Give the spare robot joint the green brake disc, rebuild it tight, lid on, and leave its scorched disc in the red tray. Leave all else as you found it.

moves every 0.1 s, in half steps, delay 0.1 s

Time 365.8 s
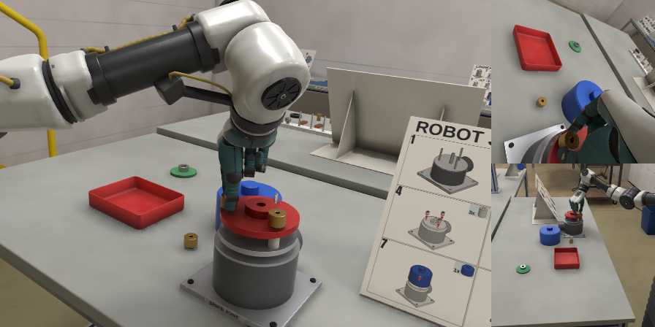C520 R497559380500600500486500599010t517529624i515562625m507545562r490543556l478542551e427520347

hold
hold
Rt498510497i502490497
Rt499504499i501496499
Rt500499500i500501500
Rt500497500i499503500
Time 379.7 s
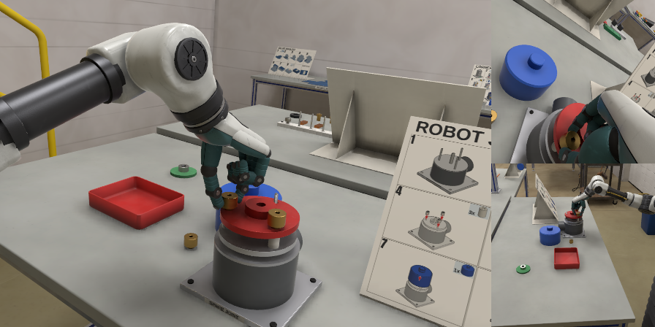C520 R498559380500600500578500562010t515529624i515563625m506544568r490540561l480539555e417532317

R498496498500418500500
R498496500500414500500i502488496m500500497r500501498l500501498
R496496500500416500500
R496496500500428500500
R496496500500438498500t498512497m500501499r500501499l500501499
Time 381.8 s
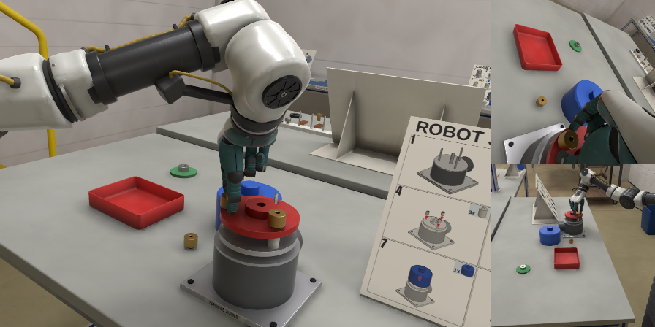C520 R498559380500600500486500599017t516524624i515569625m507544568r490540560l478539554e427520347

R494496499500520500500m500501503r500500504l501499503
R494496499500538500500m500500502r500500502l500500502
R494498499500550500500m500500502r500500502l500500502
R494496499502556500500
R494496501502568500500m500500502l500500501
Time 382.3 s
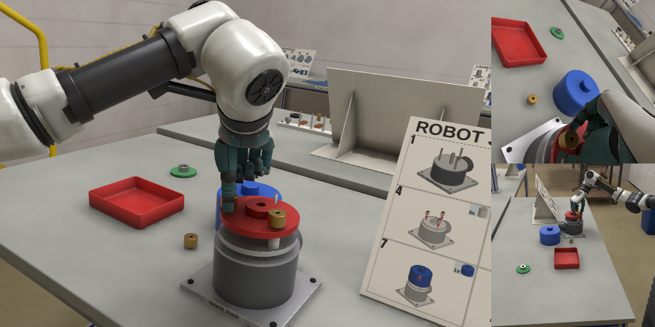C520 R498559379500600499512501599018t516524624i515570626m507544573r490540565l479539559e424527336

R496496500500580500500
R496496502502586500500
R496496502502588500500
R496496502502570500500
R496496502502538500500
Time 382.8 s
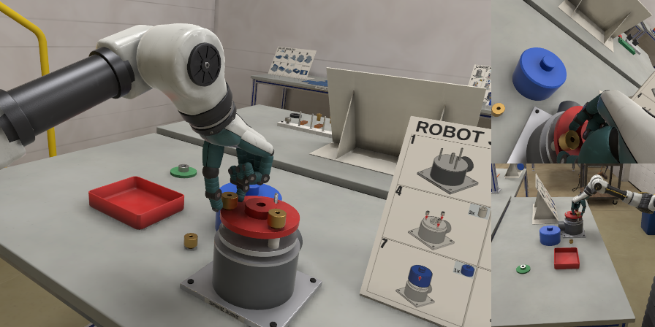C520 R498559380500600500572500569018t516524624i515570626m507544574r490540566l479539559e418531318

hold
hold
hold
Rt500505500i500495500
hold
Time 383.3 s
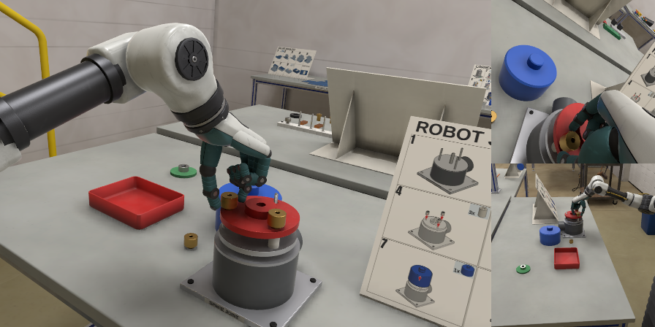C520 R498559380500600500579500562018t516524624i515570626m507544574r490540566l479539559e417532317

Ri500494500
Rt499500500i500498500
Rt500504499i501495499m500500499r500500499
Rt500507498i501493498m500500497r500500497l501500497
Rt500506498i500495498
Rt500507498i500494498m500500497r500500497
Rm500500497r500500497l500500498
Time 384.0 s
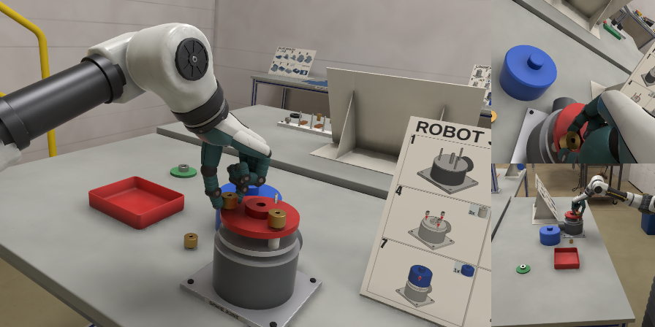C520 R498559380500600500579500562011t515528624i516564625m507544572r490540563l479539557e417532317

Ri501493499m500500497l500500498
R498496498500482500500t501507499m500500497r500500497l500500498
R498496498498450500500t501508499m500500497l500501498
R498496496498424500500i501492498m500500497r500501498
R498498498500414500500t499509498i501491497m500500497r500501498l500501498
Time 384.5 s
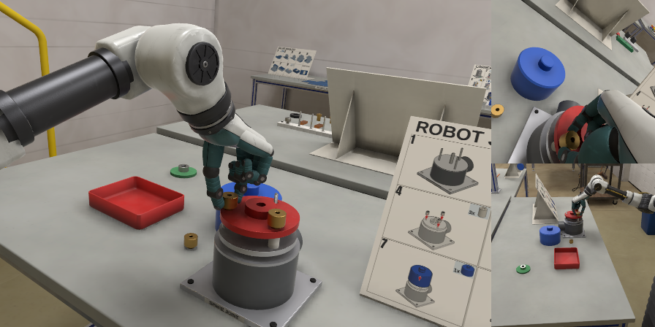C520 R498559380500600499564501577010t517529624i515564626m507544567r490540559l479540554e418531318

R498498500502412500500t499509497i502489496m500500497r500501498
R496498500500422498500i502488496r500501498l500501498
R496496500500436498500t498511497i502486496m500501498
R496496498500446498500t499510498i502488497r500501499l500501499
R496496498500450500500t498506499i501493498r500501499
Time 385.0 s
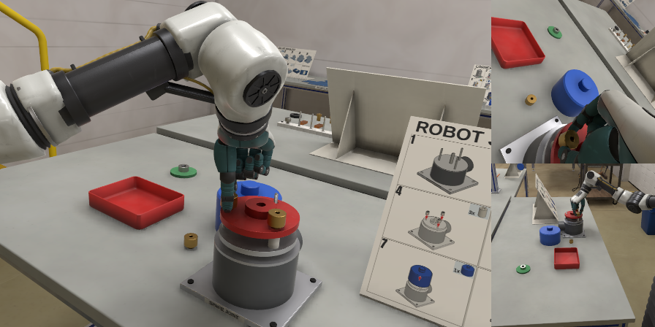C520 R498559380500600500505500600009t517530624i515563625m507545563r490541557l478541551e424527335

R494496501498466500500t498507498i502491497
Rt498508498i502489497r499501499
Rt499511497i502489497
Rt498508498i500494499
Rt498506499i500495499m500500501r500500501
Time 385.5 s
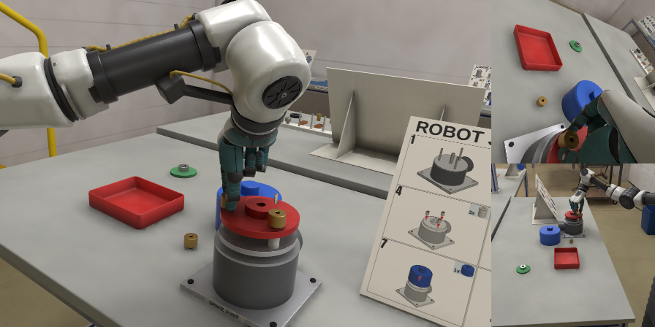C520 R497559380500600499486501599010t516529624i516563625m507545563r490543556l478542551e427519347

Rl501500501
Rt499504499i501495499l500500501
Rt500501500i500498500
Rt500499500i500501500m500500499r500500499l500500499
Rt500497500i500503500l500500499
Rt500495500i500505500
Rt500495500i500506500m500500502r500499504l500499501
Rt500497500i500504500m500498507l501498505
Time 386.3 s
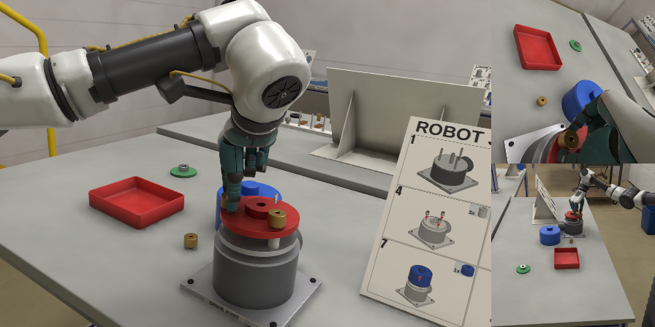C520 R498559380500600499486501599015t516526625i515566626m507545562r490542556l478542551e427519347

Rm499498508r500497505l501499504
Rm499499508r500499505l501499503
Rm499500505r500500504l500500502
R494496499500504498500m500500502r500501503
R496496496500520498500m500500502r500500502l500500502
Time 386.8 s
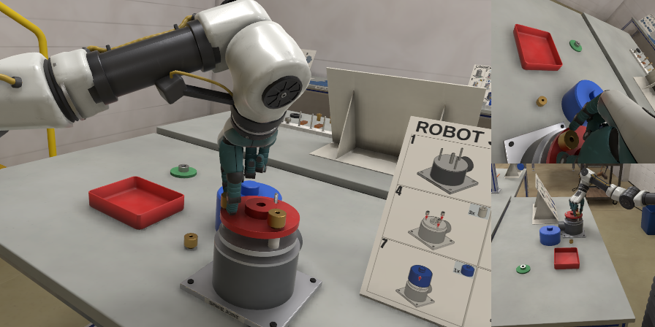C520 R498559380500600499486501599019t516523625i515571626m506543572r490540563l478540556e427519347

R496496496500538500500r500500502
R494496499502550500500l500500502
R494496501502556500500
R494496501502568500500
R496496500502580500500l501500501
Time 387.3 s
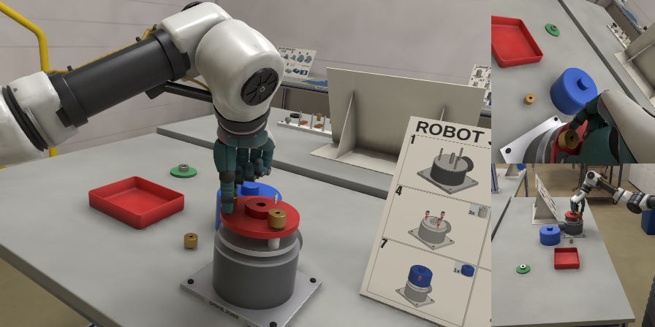C520 R498559379501600499517501599019t516523625i515571626m506543574r490540566l478540558e423529332

R494496503502586500500
R494496503502586500500
R496496502502568500500
R498496502502538500500
hold
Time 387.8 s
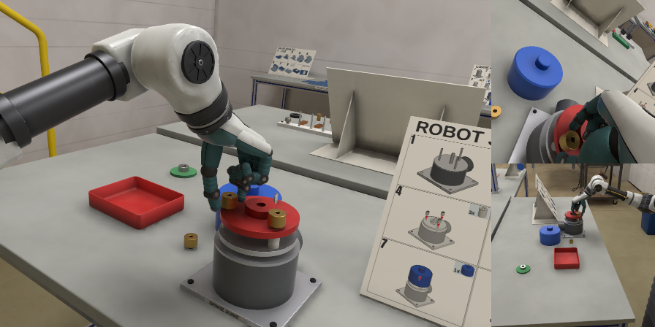C520 R498559380500600500575500566019t516523625i515571626m506543574r490540566l479540559e417532317

hold
hold
Rt500506500i500494500
hold
Rt499505500i500494500
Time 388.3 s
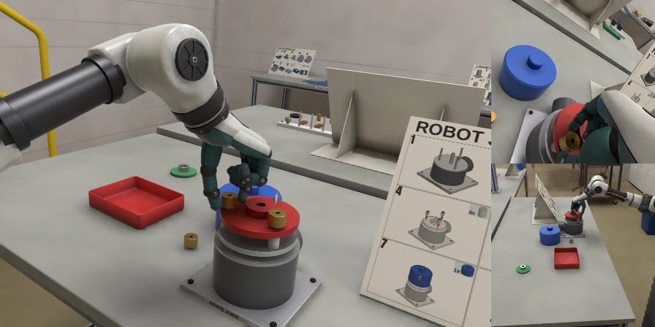C520 R498559380500600500579500562015t516526625i515568626m506543574r490540566l479540559e417533317

Rt500502499i500497499
Rt500506498i501494498m500501499r500500498l500500499
Rt501512497i502490497m500500497r500500497l500500497
Rt501514496i502488496
Rt501514496m500500497r500500497
Rt501514496i501488496m500500497r500500497l501501498
Rm500500497l501501498
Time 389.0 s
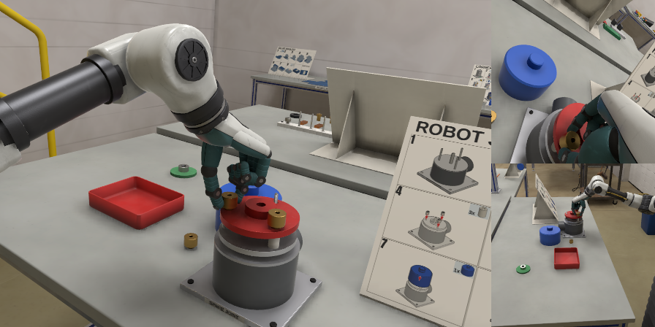C520 R498559380500600500579500562009t516529624i516563625m506543571r490540563l479540557e417533317

R498496500500494500500m500500497r500500497l501501498
R498496500500466500500i501489497m500500497l500500498
R498496498498436500500m500500497r500501497l500500498
R498496498498418500500
R498498500500414500500i502488496m500500497r500501498l500501498
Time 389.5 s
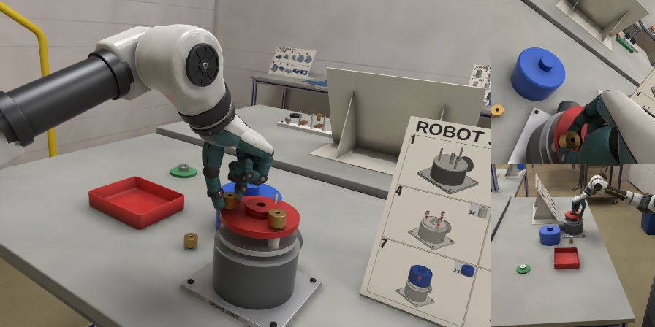C520 R498559380500600499564500577009t517529624i515563625m506543566r490541559l479541553e418531318

R498496500500418500500
R496496500500428500500t498512497m500501498r500501498
R496496500500440500500
R496496498500446500500
R494496499500458500500
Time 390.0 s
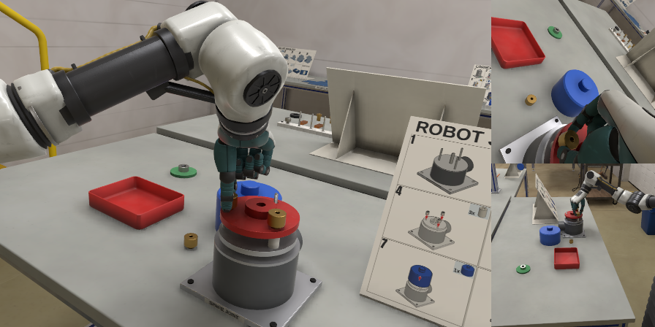C520 R498559380500600500505500600009t518530624i515563625m506544563r490542556l478542551e424526337

Rt496512496m500501500r499501500
hold
hold
Rt498509498i502490498
Rt500503499i501497499
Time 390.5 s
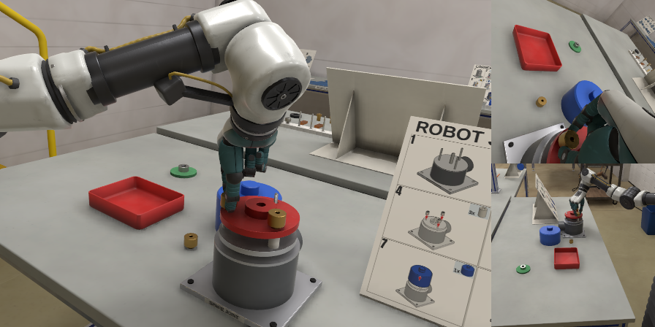C520 R497559379500600500486500599009t516530624i515563625m506545563r490543556l478542551e427520346

Rt501499500i500501500
Rt501497500i500503500
Rt500496500i499504500
R494496501
Rm500499503r500499502l500499501
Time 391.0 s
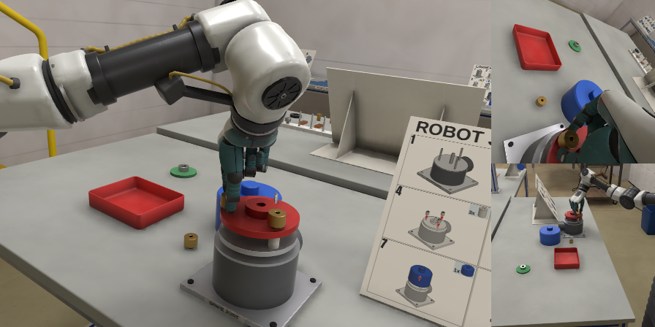C520 R498559379500600500486500599014t517527624i516566625m506545563r490543556l478542551e427520347

Rt499498500i500502500m500498507r501498504l501497503
Rm500498507r500498506l501498505
Rt498499500m500498505r500500504l500499503
R494494499500502500500i500501500m500499503r500500503l500500502
R494494499500518498500m500500502r500500502l500500502
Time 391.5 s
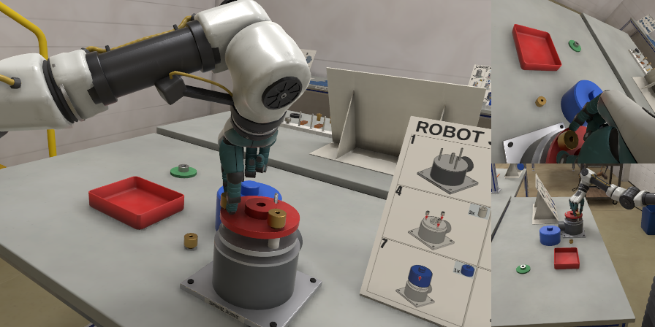C520 R498559380500600500486500599017t516524624i515569625m506543570r490541562l479539556e427520347

R494494499500538498500m500500502r500500502
R492496499500548500500r500500502l500500502
R494496499502552502500m500501502r500500502l500500502
R494498501500566500500
R494498501500578500500
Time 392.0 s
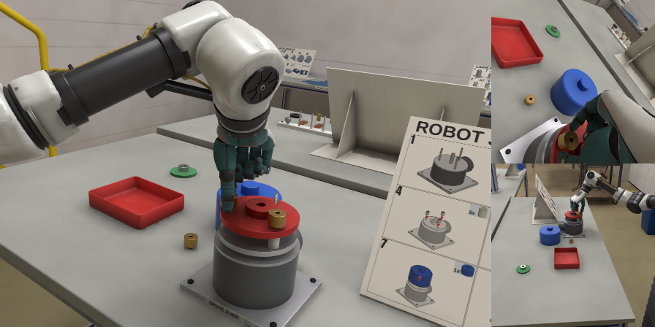C520 R498558380500600499516501599018t515524624i515570625m507542573r490541565l478539558e423528332

R494496501502586500500m500501501
R494494501502588500500
R494496503502572500500
R496496502502540500500
R498498500502514500500
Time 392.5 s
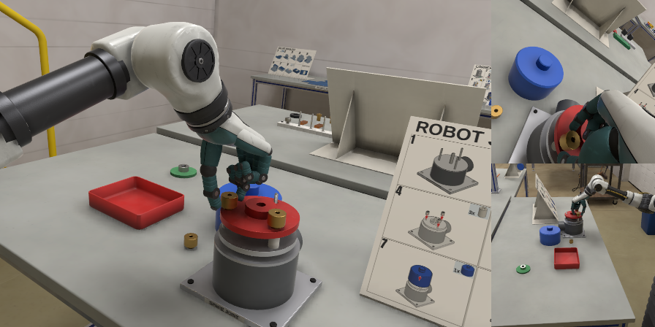C520 R497558380500600500575500566018t515524624i515570625m507544574r490541565l479539559e417532317

hold
hold
R496496500t500504500i500496500
hold
Ri500496500
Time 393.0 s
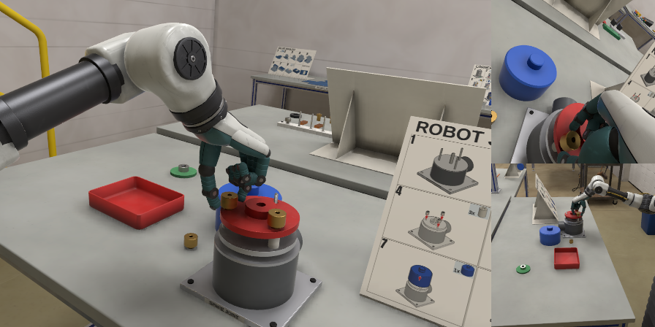C520 R498559380500600500579500562017t515524624i515570625m507544574r490541565l478539559e417532316

Rt500503500i500496500
Rt500503500i500496500
Rt500501500i500499500
Rt500505499i500495499m500500498r500500499l500500499
Rt501506498i501494498m500500497r500500497l501500497
Rt500504499i500495499m500500497
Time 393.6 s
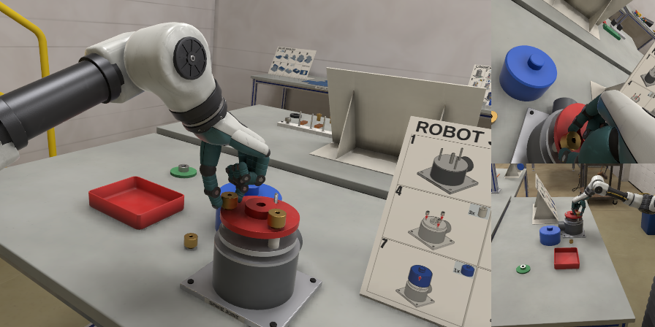C520 R497558380500600500579500562011t515529624i515564625m507544573r490541565l478539559e417532316

Rt500506499i501494499m500500497r500500497
Rm500500497r500500497l500500498
Rm500500497l500500498
R498496500500496500500t500507498i501493498m500500497r500500497l500501498
R498496500498470500500t500508498i501492498m500500497l500501498
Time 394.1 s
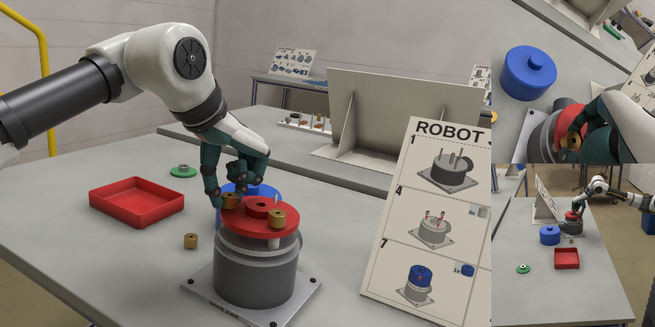C520 R497558380500600500579500562010t515529624i516564625m507544568r490541560l479539555e417532317

R498496498498438500500m500500497r500501498
R498496498500418500500m500500497r500501498l500501498
R500496498500412500500t500509498i501491498
R498496498500414500500t499511497i501489497m500501498r500501498
R498496500500426500500t499513497i502487496l500501499
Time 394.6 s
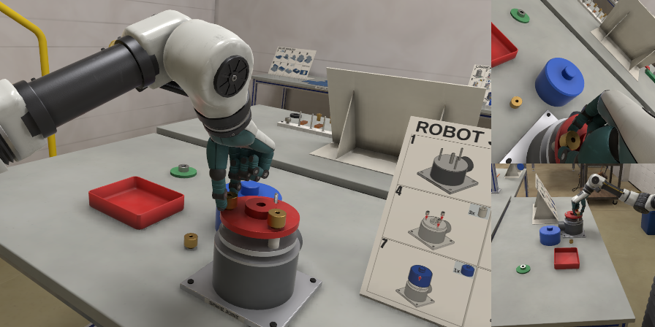C520 R497558380500600499533501594009t517530624i515564626m507544564r490542558l479541552e420530324

R496496500500438500500t498513496i502486495
R496496500500444498500t498512497i502487496r499501499
R494496501500458498500t498513496i502487496
R494496501500478500500t498514496i502486496m500500499
Ri502487496
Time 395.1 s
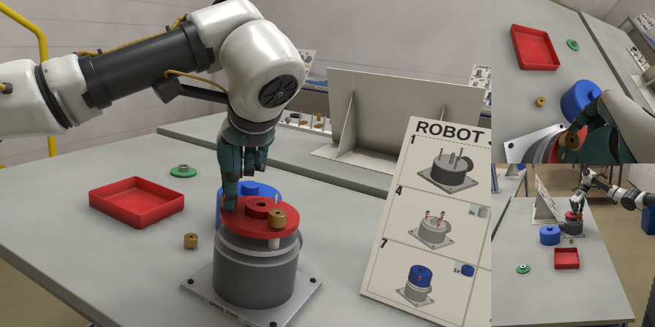C520 R497558379500600500487500599009t517530624i515563625m507545563r490543556l478542551e426522344

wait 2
Rt498510497i501491497
Rt499503499i500497499
Rt500499500i500501500
Rt500497500i500503500
Rt500495500i500506500m500500501r500500501
Rt499495500i500506500m500499505r500500503l500500503
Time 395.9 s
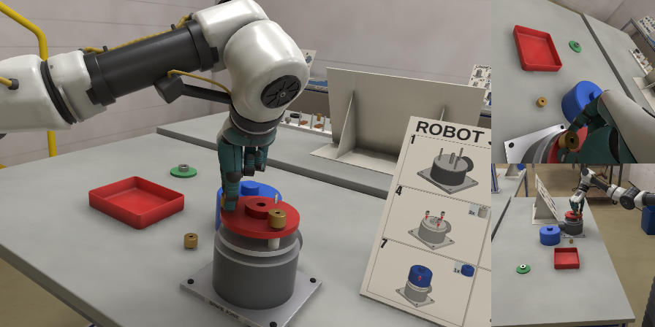C520 R497559380500600500486500599013t517527624i515565625m507545562r490543556l478542551e427520346

Rt499497500m500498507r500499504l500499504
Rt499499500m499498508r500498507l501498506
Rt499500500m499500506l500499503
Rm500500502r500500503
R494496499500504498500m500500502r500500502l500500502
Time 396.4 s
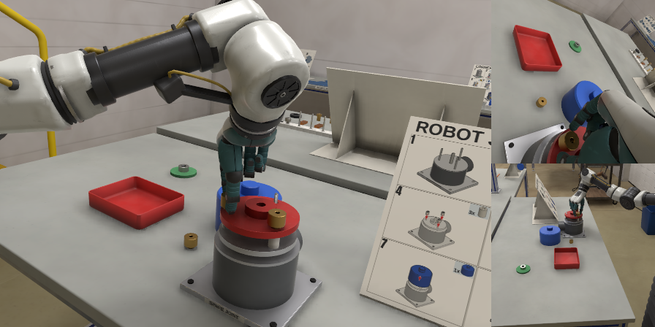C520 R497559380500600500486500599019t516523624i515571625m506543572r490541564l478540557e427520346

R496496498500524498500m500500502
R496496498500542500500
R494496497500552500500r500499501
R494494499500560500500m500501501l501499501
R494496499500572500500
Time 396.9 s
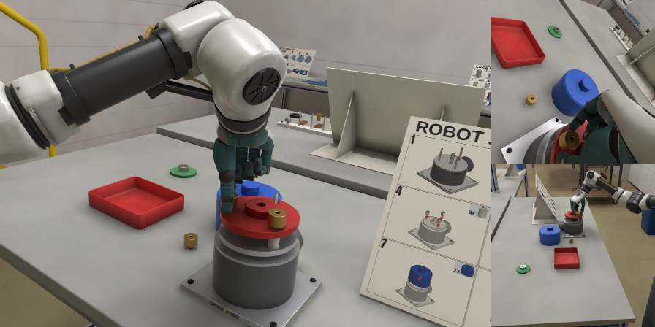C520 R497559379500600499514501599019t515523624i515571625m506543574r490540565l478540559e424528335

R496496500502584500500
R496496502502588500500
R496496502504586500500
R496496502502560500500
R498498502502528500500
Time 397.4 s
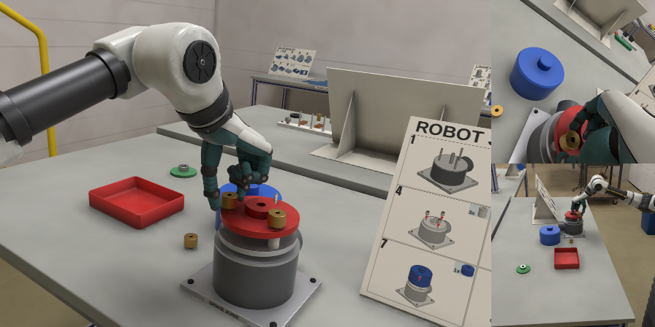C520 R497558380500600500575500567019t515523624i515571625m506544574r490540566l479539559e418531317

R498496502
hold
hold
Rt500505500i500496500
hold
Rt500505500i500495500
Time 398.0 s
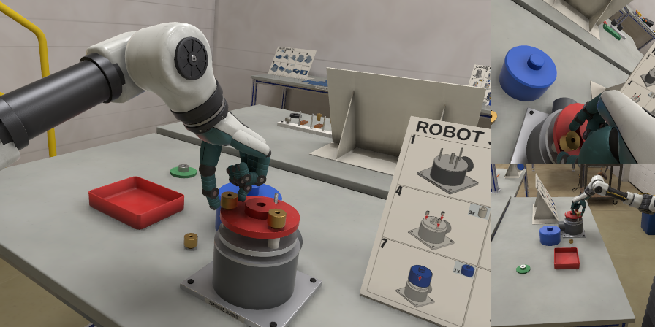C520 R498558380500600500579500562018t515524624i515570625m506544574r490540566l479539559e417532317

Rt500504500i500495500
Rt500503499i500497499
Rt500507498i501494498m500500498r500501498l500500498
Rt500511497i501490497m500500497r500500497
Rm500500497l501500497
Rt501512497i501490497m500500497r500500497
